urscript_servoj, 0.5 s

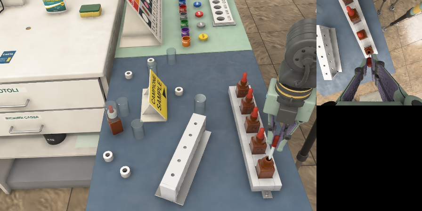R joints -110 110 57 119 55 106 94, 470 233 176, 0 0 -100, -92 40 0, 10. Torso joints 619. Base. Camera 697 639 715, 5 -70 -71, -100 1 -8
servoj([-1.9214, 1.9272, 0.9945, 2.0690, 0.9606, 1.8566, 1.6376])
rq_move(235)
set_torso([0.619])
set_base([0.000, 0.000, 0.0000])

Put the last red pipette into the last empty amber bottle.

servoj([-1.9224, 1.8989, 1.0240, 2.1211, 0.9896, 1.8246, 1.6148])
rq_move(240)
